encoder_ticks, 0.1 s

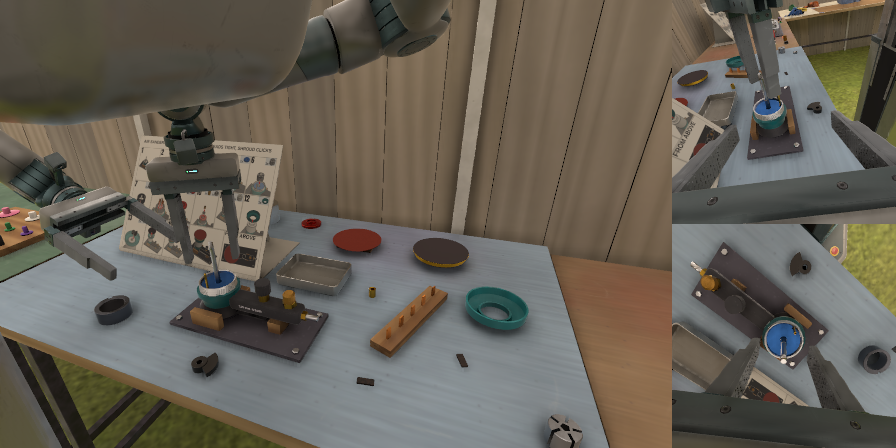R joints 75 -15 -114 104 -110 75 -87, 305 183 135, 0 0 -100, -53 85 0, 66. L joints 27 80 -89 105 164 -44 37, 272 307 130, 0 -91 -41, -100 0 0, 128. Torso joints 939. Base. Camera -105 -228 431, 83 36 -42, 38 -92 -2
2897,1882,748,3233,792,2901,1058,66,2352,2955,1039,3244,3911,1546,2473,128,939,0,0,2048

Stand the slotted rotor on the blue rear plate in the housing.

2902,1882,754,3239,797,2905,1059,66,2352,2955,1039,3245,3911,1546,2473,128,939,0,0,2048
